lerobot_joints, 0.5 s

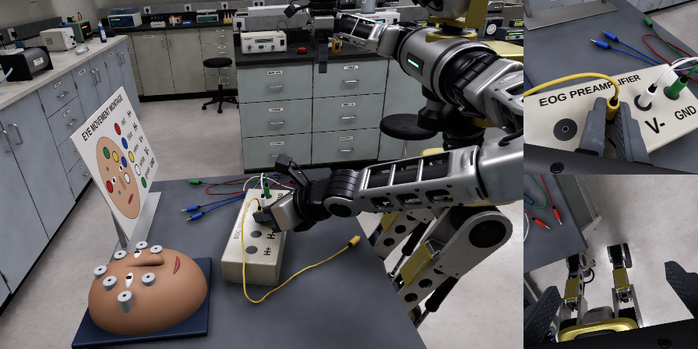R joints 102 37 -63 118 -64 114 -92, 312 -131 278, 0 0 -100, 0 -100 0, 110. L joints -47 97 20 117 -71 7 -30, 458 284 74, 67 -51 -54, -61 -79 -1, 11. Torso joints 404. Base. Camera 407 880 487, 7 -88 -48, -100 -5 -5
{"right_j1.pos": 102.1, "right_j2.pos": 37.3, "right_j3.pos": -63.2, "right_j4.pos": 117.6, "right_j5.pos": -63.7, "right_j6.pos": 114.3, "right_j7.pos": -91.5, "right_grip.pos": 100, "left_j1.pos": -47.0, "left_j2.pos": 97.1, "left_j3.pos": 20.3, "left_j4.pos": 117.4, "left_j5.pos": -71.1, "left_j6.pos": 7.4, "left_j7.pos": -30.1, "left_grip.pos": 10, "t1.pos": 403.9, "forward.pos": 0.0, "left.pos": 0.0, "turn_left.pos": 0.0}

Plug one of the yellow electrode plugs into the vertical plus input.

{"right_j1.pos": 102.3, "right_j2.pos": 37.2, "right_j3.pos": -63.1, "right_j4.pos": 117.6, "right_j5.pos": -63.4, "right_j6.pos": 114.4, "right_j7.pos": -91.4, "right_grip.pos": 100, "left_j1.pos": -36.5, "left_j2.pos": 98.7, "left_j3.pos": 11.2, "left_j4.pos": 118.6, "left_j5.pos": -75.9, "left_j6.pos": 9.9, "left_j7.pos": -22.6, "left_grip.pos": 0, "t1.pos": 403.4, "forward.pos": 0.1, "left.pos": 0.0, "turn_left.pos": 0.0}
